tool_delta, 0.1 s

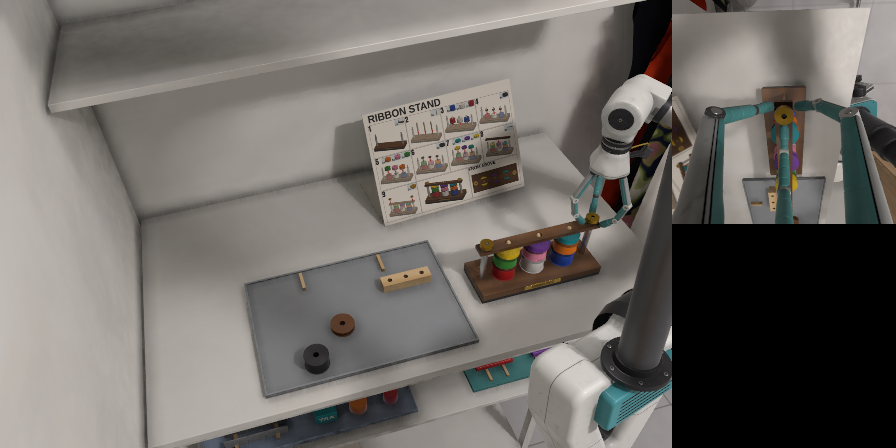R 525 986 991, 1 100 0, -29 0 -96, 36, tips 0 -25 200, 22 12 199, -21 12 199. Base. Camera 1133, -5 70 71, 100 7 0

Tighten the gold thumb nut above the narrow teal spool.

R500500499500500432501t500500500i500500500m500500500 B500500500
